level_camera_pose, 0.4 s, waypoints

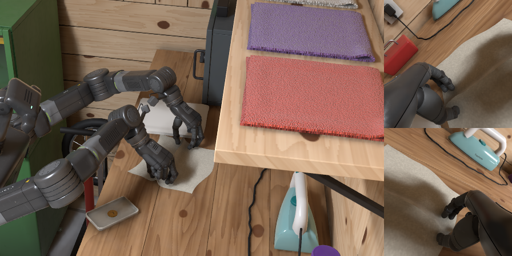R -38 1087 1376, 3 100 7, 93 0 -36, 32, tips 15 20 125, 24 64 126, 6 71 125, -10 40 66, -21 39 60. L 35 1087 1556, -2 100 -6, -91 1 41, 32, tips 15 -19 125, 24 -63 126, 7 -69 125, -10 -41 66, -21 -39 60. Camera 1103, 3 55 83, 100 -5 0
R490772594503600507593500464032t500500500i500500500m500500500r500500500l500500500 L509772639498600494409501541032t500500500i500500500m500500500r500500500l500500500

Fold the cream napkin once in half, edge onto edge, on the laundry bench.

R490773594502600507593500464020t500510500i500491500m500503500r500500499l500500499 L509773639497600494409500541016t500491500i500510500m500508500r500501500l501500500
